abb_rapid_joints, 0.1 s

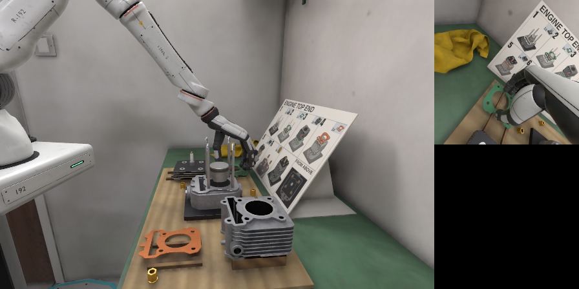R joints -37 35 107 -81 12 86, 591 373 841, 0 -3 -100, 93 38 -1, 60, tips 24 31 178, 30 111 178, 5 114 180, -18 120 173, -39 124 155. Torso joints 549. Base. Camera 686 -410 1144, -18 94 -28, 98 18 -1
MoveAbsJ [-36.7,35.0,107.4,-81.5,11.6,86.4], vmax, fine, tool0;
g_MoveTo 60.0;
Set_thumb [23.6,31.1,178.0];
Set_index [30.3,110.6,178.2];
Set_middle [4.9,114.1,179.8];
Set_ring [-17.6,120.1,172.7];
Set_little [-39.4,123.6,155.0];
Set_torso [548.5];
Set_base [0.0,0.0,0.0];

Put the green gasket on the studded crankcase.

MoveAbsJ [-36.7,34.7,107.5,-80.9,11.5,85.8], vmax, fine, tool0;
g_MoveTo 45.1;
Set_thumb [24.6,41.8,176.5];
Set_index [30.2,105.3,177.8];
Set_middle [4.8,109.1,179.2];
Set_ring [-17.7,120.5,172.7];
Set_little [-39.1,123.7,154.8];
